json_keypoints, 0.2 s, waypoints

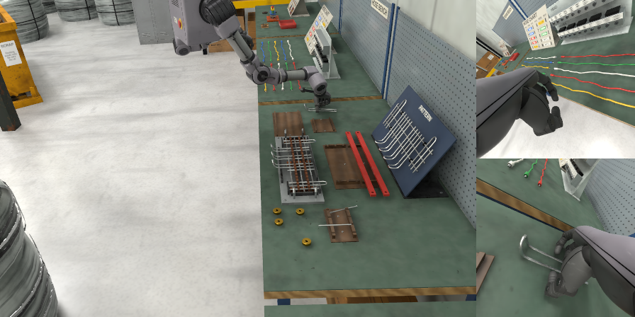R 572 -152 2, 0 0 -100, 71 71 0, 21, tips 15 21 108, 23 72 110, 5 43 74, -11 40 66, -27 38 60. L 420 439 192, 0 0 -100, -86 -50 0, 2, tips 15 -34 108, 22 -59 109, 5 -43 74, -11 -40 66, -27 -38 60. Base. Camera -520 -1856 955, 29 80 -52, 92 -38 -7
{"right": {"points": [571.6, -151.7, 122.3, 557.3, -166.7, 2.2, 586.7, -137.4, 2.3], "thumb": [15.4, 21.0, 108.2], "index": [23.2, 71.8, 109.8], "middle": [5.0, 43.2, 73.9], "ring": [-11.3, 40.3, 66.1], "little": [-27.0, 37.7, 59.8]}, "left": {"points": [420.0, 439.3, 312.0, 410.5, 433.7, 192.1, 429.2, 444.6, 192.0], "thumb": [15.1, -34.3, 108.0], "index": [21.9, -58.8, 109.2], "middle": [5.0, -43.2, 74.0], "ring": [-11.3, -40.1, 65.7], "little": [-27.0, -37.6, 59.5]}, "base": [0.0, 0.0, 0.000]}

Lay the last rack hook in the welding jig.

{"right": {"points": [571.2, -151.0, 117.8, 557.2, -166.1, -2.2, 586.4, -136.9, -2.2], "thumb": [15.5, 21.0, 108.2], "index": [23.1, 72.0, 109.9], "middle": [5.0, 43.2, 74.0], "ring": [-11.3, 40.3, 66.2], "little": [-27.3, 37.6, 59.3]}, "left": {"points": [419.9, 439.6, 312.1, 410.4, 433.9, 192.1, 429.2, 444.8, 192.1], "thumb": [15.2, -33.5, 108.0], "index": [21.6, -58.9, 109.1], "middle": [5.0, -43.3, 73.6], "ring": [-11.5, -40.5, 65.3], "little": [-27.0, -37.5, 59.6]}, "base": [0.0, -0.1, 0.000]}
